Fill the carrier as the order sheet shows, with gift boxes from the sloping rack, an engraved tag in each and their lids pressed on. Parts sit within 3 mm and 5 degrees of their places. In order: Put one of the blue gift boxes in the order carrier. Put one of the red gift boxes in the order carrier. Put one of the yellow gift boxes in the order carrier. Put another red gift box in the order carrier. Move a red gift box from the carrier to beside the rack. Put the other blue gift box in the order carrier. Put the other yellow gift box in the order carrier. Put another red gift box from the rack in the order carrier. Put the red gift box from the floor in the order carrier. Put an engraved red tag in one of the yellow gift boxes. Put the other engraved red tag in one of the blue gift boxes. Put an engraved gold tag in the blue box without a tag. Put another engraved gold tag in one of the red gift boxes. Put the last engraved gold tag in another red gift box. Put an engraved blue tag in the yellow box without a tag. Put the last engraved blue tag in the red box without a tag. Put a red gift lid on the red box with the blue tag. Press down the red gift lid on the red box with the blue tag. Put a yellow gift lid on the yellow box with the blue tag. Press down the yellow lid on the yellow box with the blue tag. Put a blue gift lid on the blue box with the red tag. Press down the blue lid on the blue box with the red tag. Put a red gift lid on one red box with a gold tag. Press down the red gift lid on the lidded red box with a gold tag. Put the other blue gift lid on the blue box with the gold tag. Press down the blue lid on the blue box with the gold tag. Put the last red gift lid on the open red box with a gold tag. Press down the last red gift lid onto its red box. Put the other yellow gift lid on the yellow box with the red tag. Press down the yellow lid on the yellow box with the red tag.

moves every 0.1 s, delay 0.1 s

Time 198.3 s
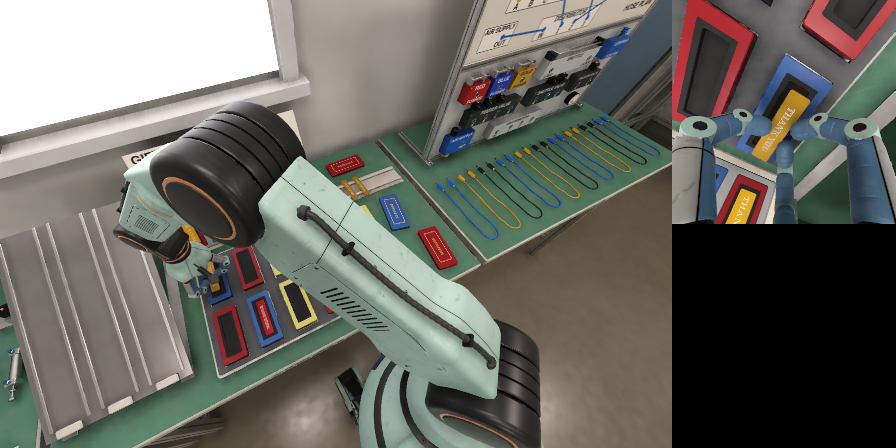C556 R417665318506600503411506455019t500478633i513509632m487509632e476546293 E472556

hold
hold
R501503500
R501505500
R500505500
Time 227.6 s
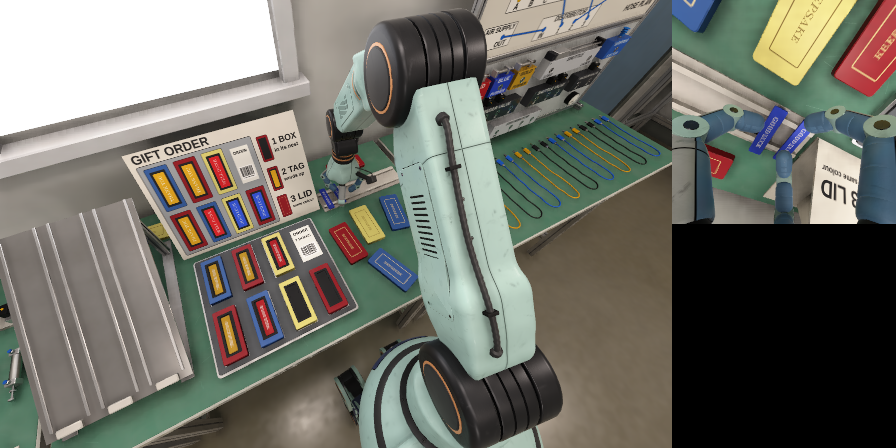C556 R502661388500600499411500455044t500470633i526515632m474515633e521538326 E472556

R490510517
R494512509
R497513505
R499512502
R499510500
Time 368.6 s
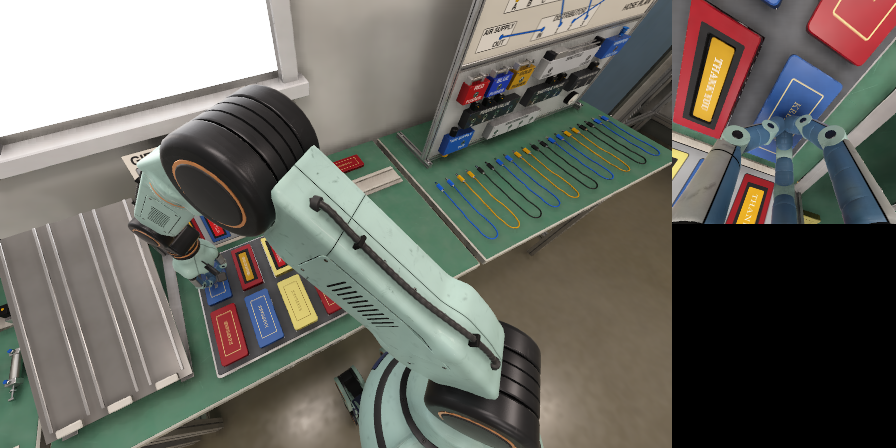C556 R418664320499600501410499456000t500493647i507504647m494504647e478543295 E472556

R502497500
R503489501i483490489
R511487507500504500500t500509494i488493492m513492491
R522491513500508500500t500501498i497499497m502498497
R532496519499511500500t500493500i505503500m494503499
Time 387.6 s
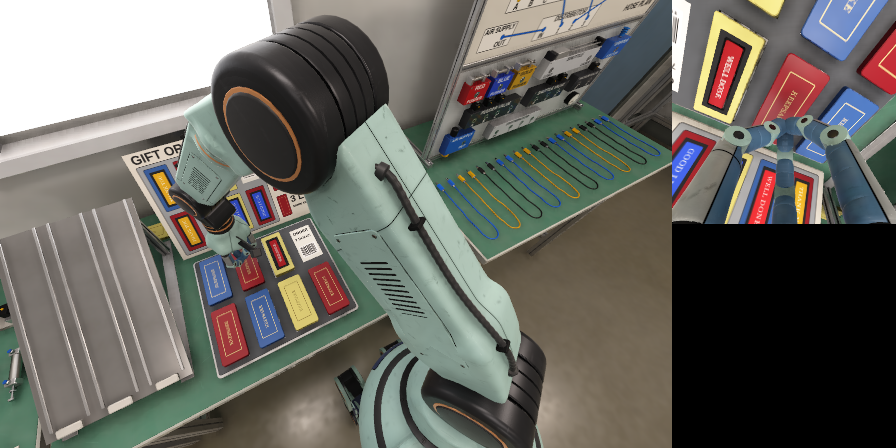C556 R438653329500600501409500459000t500496646i507505646m494505646e493531297 E472556

R503485503500516500500t500492501i505503501m494502501
R503486502499516500500t500489501i509505501m491505501
R503486503499516500500i506503501
R503486503500516500500t500491500i508505500m492505500
R503486503500516500500t500495500i504503500m495503500
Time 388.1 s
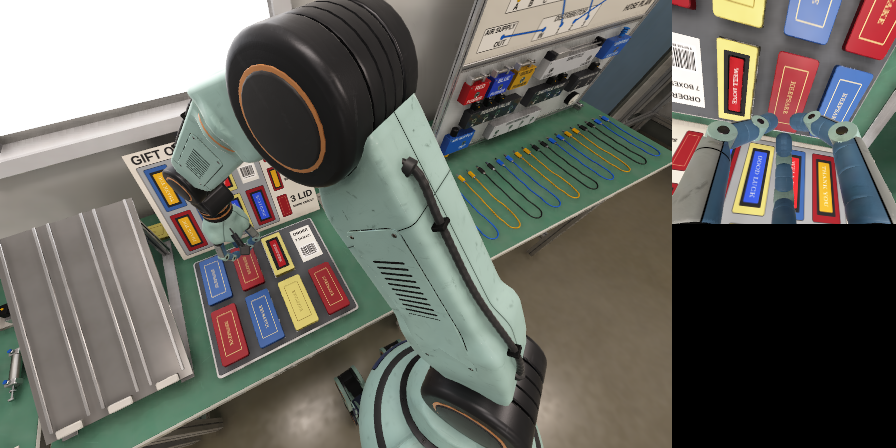C556 R440645331500600500401500487018t500483647i515508646m486508647e497527295 E472556

R503486503500516500500t500492500i507504500m493504500
R503487503500516500500t500495500
R502487502500516500500t500492500i508504500m493504500
R502486502500516500500t500495500i505503500
R502487503500516500500t500492500i507504500m493504500
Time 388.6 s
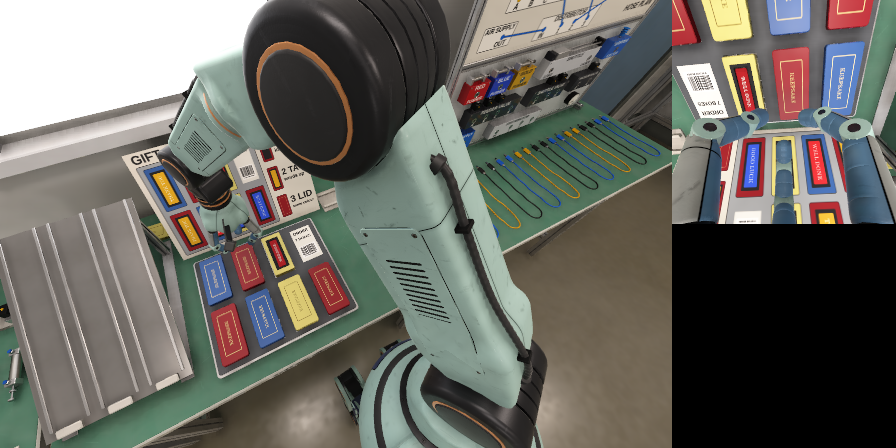C556 R441637332499600501402499518038t500473647i523513646m477513647e501523294 E472556

R503486504500516500500t500495500
R503486504500516500500t500492500i507504500m492504500
R503486503500516500500t500495500m495503500
R503486503499516499500t500492500i507504500m493504500
R503486504499516500500t500495500
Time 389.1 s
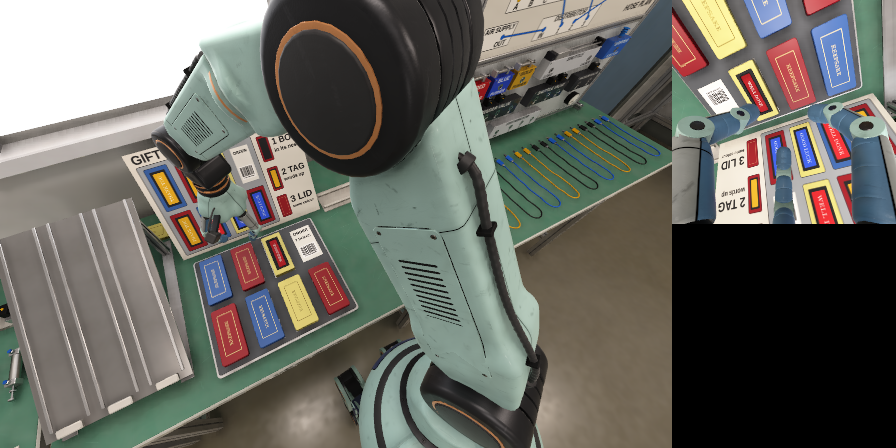C556 R443630334499600501412499547059t500462647i532518646m467518647e504521292 E472556

R503487504500516500500t500492500i507504500m493504500
R504487503500516500500t500495500m495503500
R503486503500516500500t500492500i507504500m493504500
R502486503500516500500t500495500
R502486503500516500500t500492500i507504500m493504500
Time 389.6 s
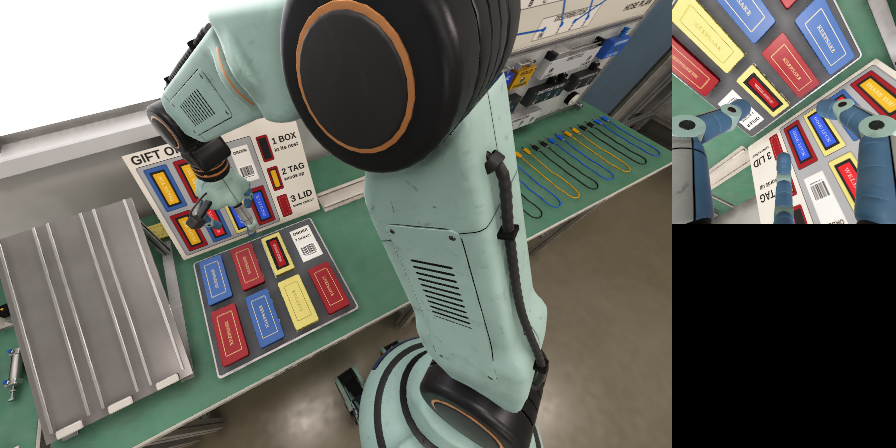C556 R445622336500600500430499571078t500452647i541523647m459523647e507519291 E472556

R503487503500515500500t500495500
R503488503500513500500t500494500i506504500m494504500
R502490502500511500500
hold
R500499500500502499500
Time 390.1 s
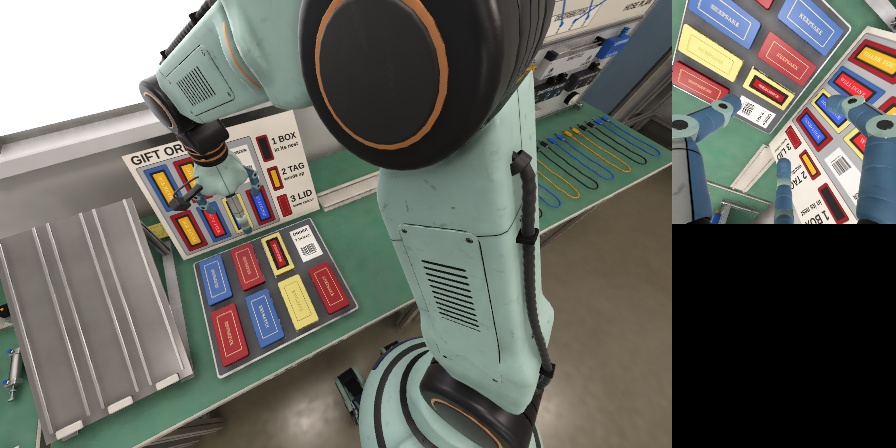C556 R446615337499600501451499587097t500443647i549528647m451528647e510517290 E472556

hold
hold
hold
B500502500
B500505500
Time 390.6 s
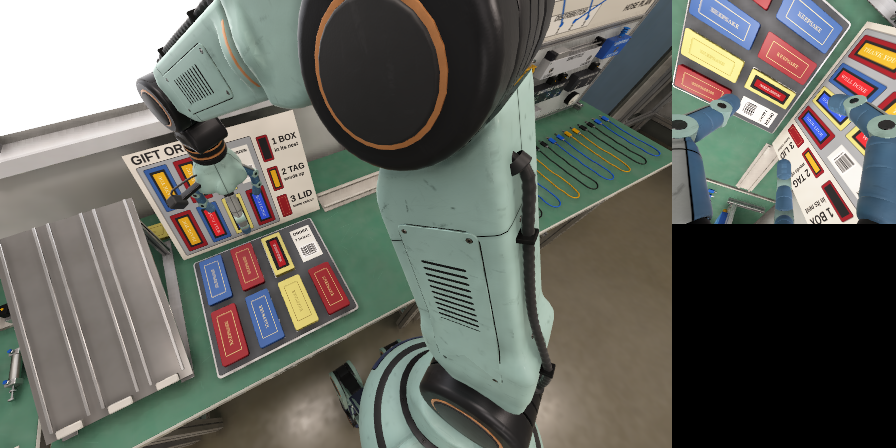C556 R446615337500600501453500588099t500443647i550529647m450529647e510517290 E472556

B500509500
B501513500
B501516500
B501519500
B501522500
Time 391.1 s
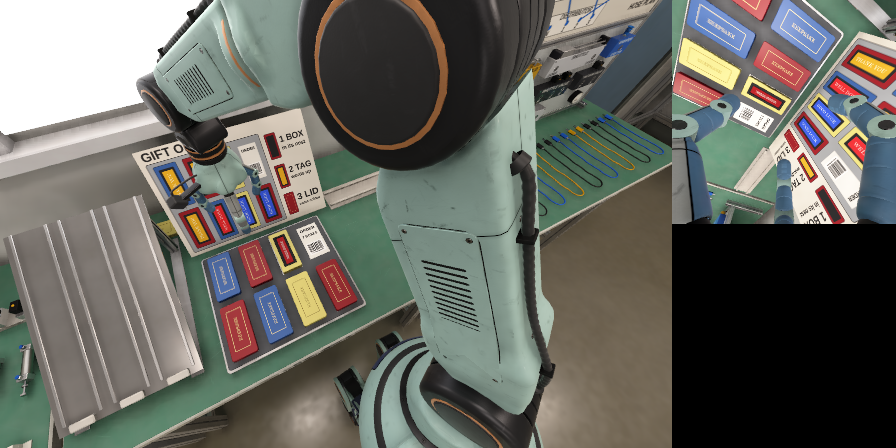C556 R446615337500600501453500588099t500443647i550529647m450529647e511517290 E472556

B501525500
B501528500
B502530500
B502533500
B502534500
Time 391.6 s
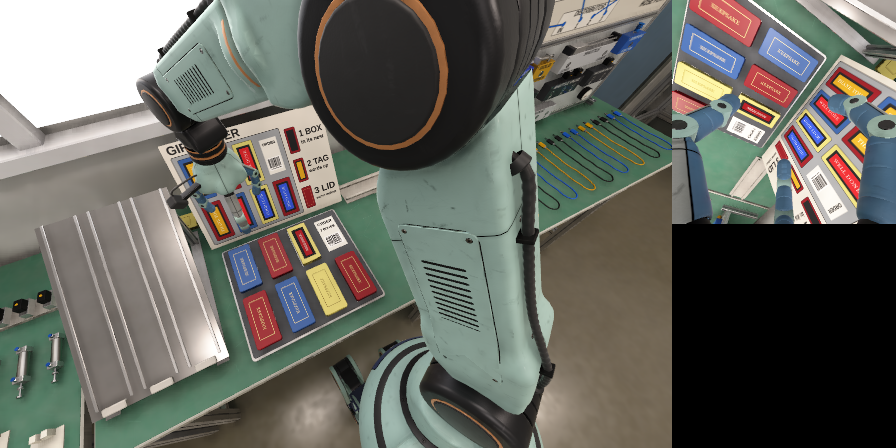C556 R446615337500600501453500588099t500443647i550529647m450529647e511517290 E472556

B502535501
B502537501
B502538500
B502539500
B502538500
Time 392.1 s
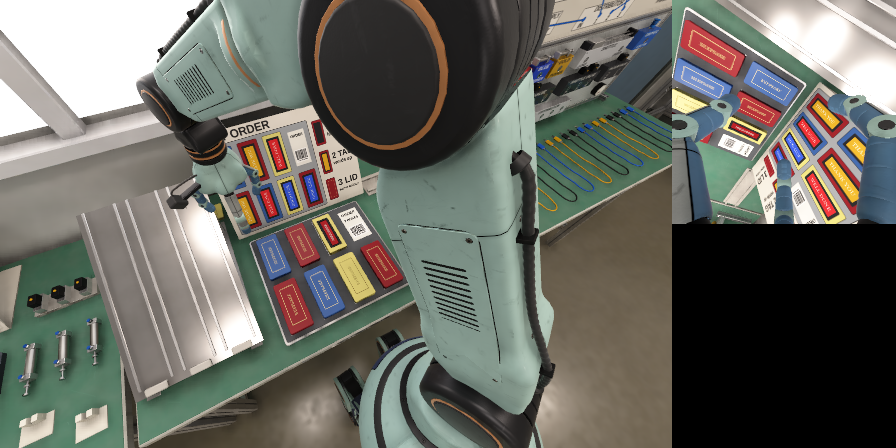C556 R446615337500600501453500588099t500443647i550529647m450529647e512517291 E472556

B502538500
B502538500
B502538500
B502536500
B502534500
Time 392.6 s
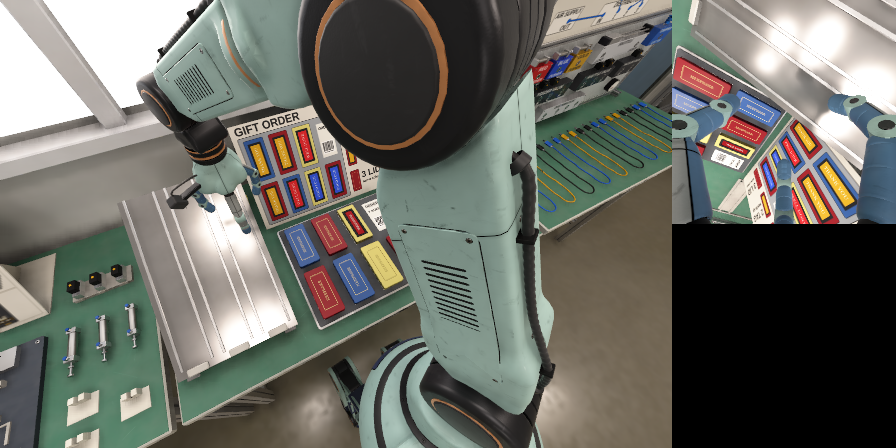C556 R446615337500600501453500588099t500443647i550529647m450529647e512517291 E472556

B501532501
B501530501
B501528500
B502525500
B502521500
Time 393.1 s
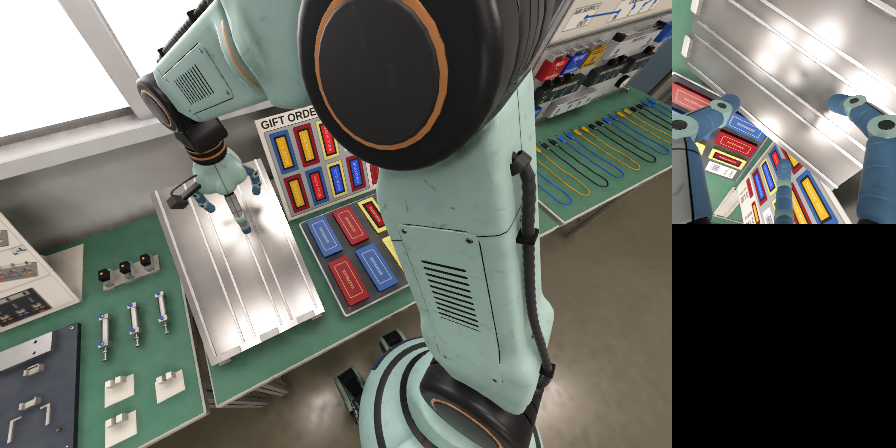C556 R446615337500600501453500588099t500443647i550529647m450529647e511517290 E472556

B501518500
B500515500
B500512500
B501509500
B501505500
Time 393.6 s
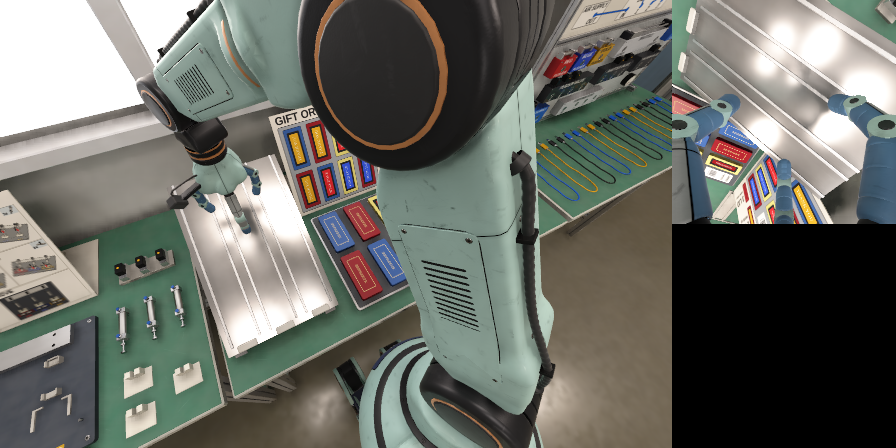C556 R446615337500600501453500588099t500443647i550529647m450529647e510517290 E472556

hold
hold
B500501500
B500503500
B500504500
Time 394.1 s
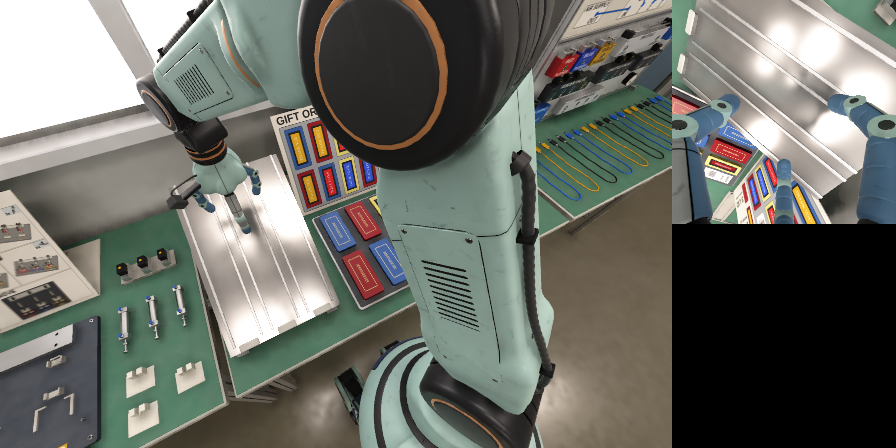C556 R446615337500600501453500588099t500443647i550529647m450529647e509517290 E472556

B500505500
B500505500
B500506500
B500507500
B501508500
